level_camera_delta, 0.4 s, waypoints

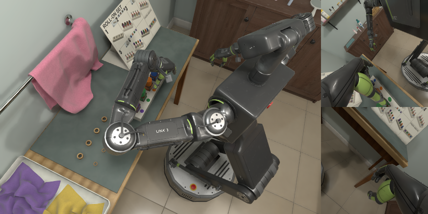R 435 1120 962, 0 100 0, -97 0 25, 33, tips 15 23 124, 23 71 125, 6 71 125, -10 41 66, -21 39 60. L 71 803 594, 0 100 0, -72 0 -69, 72, tips 15 12 123, 15 -105 124, 6 -43 74, -10 -40 66, -21 -39 60. Base. Camera 1836, 5 87 49, 100 -6 0

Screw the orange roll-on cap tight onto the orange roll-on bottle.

R500500500500500500501t500500500i500500500m500500501r500500500l500499500 L502499498500497500499t500500500i500500500m500500500l500500500 B500500500
